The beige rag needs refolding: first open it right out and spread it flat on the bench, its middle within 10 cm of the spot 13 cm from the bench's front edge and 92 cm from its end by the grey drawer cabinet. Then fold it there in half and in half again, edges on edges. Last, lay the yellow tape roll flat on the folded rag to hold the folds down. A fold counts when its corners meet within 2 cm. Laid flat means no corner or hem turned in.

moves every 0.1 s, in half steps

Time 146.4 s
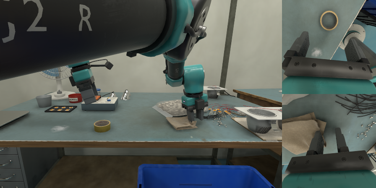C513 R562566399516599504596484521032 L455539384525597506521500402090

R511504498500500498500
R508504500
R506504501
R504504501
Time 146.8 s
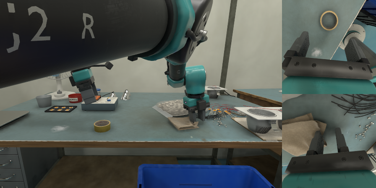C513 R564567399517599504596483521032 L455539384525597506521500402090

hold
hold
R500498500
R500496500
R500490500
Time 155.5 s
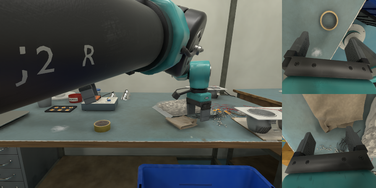C513 R562562398505600500469502595076 L455539384525597506521500402090

R465488501501492504500
R465496501501492504487
R463502503
R463504503500496502484
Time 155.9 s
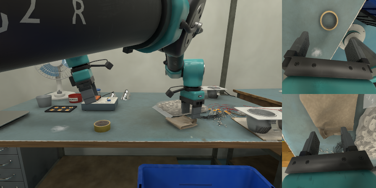C513 R554561399503600500464501593054 L455539384525597506521500402090

R461506500499494504500
R465510501499496504489
R473512501500496502500
R484516499500496502500
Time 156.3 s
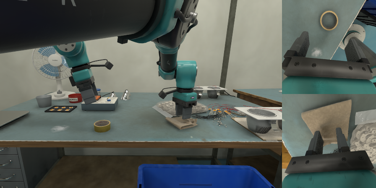C513 R548562399501600500461500592035 L455539384525597506521500402090

R490520500
R492526498
R496522499
R498516500
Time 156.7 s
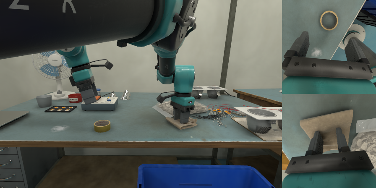C513 R545567399500600500460500592035 L455539384525597506521500402090

R500510500
R500506500
hold
R500502500
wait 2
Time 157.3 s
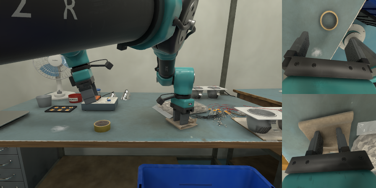C513 R545569399500600500460500592035 L455539384525597506521500402090

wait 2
R500502500
R500504500
R500504498
R499504496500502500500
R495504495500506500500
R493504495500508500500
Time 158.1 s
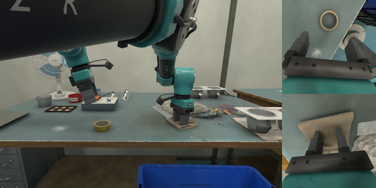C513 R545569398500600500462500592035 L455539384525597506521500402090

R491504492498508500500
R488504489498508500500
R486504487500508500500
R484504487500508500500
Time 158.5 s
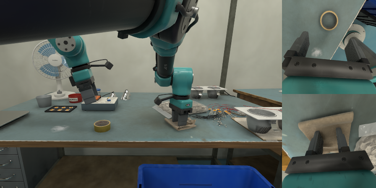C513 R543569396500600501467500595035 L455539384525597506521500402090

R483504484498508502500
R479504484498508502500
R477504481500508500500
R475504481500506500500
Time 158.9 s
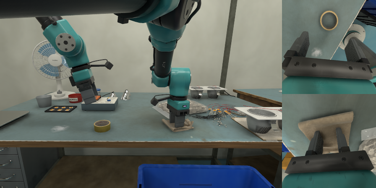C513 R539569393500600500473500596035 L455539384525597506521500402090

R476504479498506500500
R477504481498506500500
R481502484500506500500
R486504487
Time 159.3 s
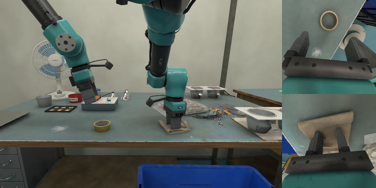C513 R535569389500600500477500597035 L455539384525597506521500402090

R491504492
hold
hold
hold
R498500500
